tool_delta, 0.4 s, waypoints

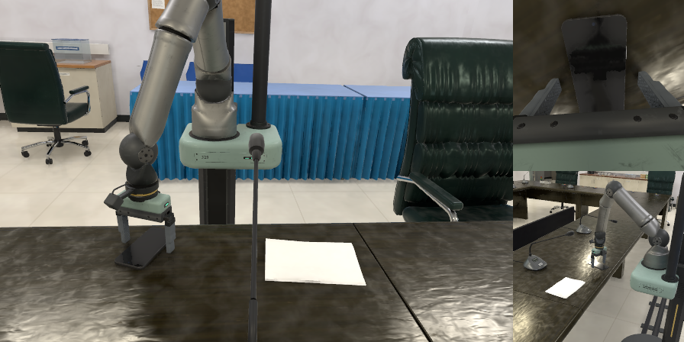R -235 471 695, 0 100 0, -96 0 29, 107. Camera 1239, 1 38 93, 100 -4 0

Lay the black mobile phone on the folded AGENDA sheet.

R500500506500500501500
